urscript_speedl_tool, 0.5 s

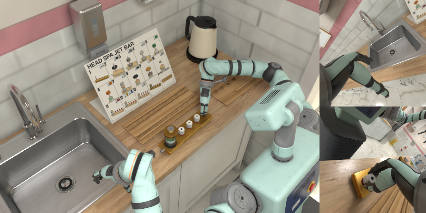R 194 1064 964, 0 100 0, -28 0 -96, 22, tips 12 21 104, 21 56 106, 6 56 105. L -148 846 469, -1 100 0, 93 1 -38, 81, tips 13 10 103, 18 -89 104, 3 -90 105. Base. Camera 1118, -1 73 68, 100 1 0

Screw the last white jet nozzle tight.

speedl(in_tool([0.001, 0.000, 0.001, 0.00, 0.01, 1.14]), a=5) # right
rq_move(243) # right
set_thumb([0.003, 0.026, -0.009]) # right
set_index([-0.002, -0.015, -0.006]) # right
set_middle([-0.001, -0.009, -0.005]) # right
speedl(in_tool([0.001, 0.000, 0.000, 0.00, 0.00, 0.00]), a=5) # left
rq_move(0) # left
set_thumb([0.000, 0.000, 0.000]) # left
set_index([0.000, 0.000, 0.000]) # left
set_middle([0.000, 0.000, 0.000]) # left
set_base([0.000, 0.000, 0.000])
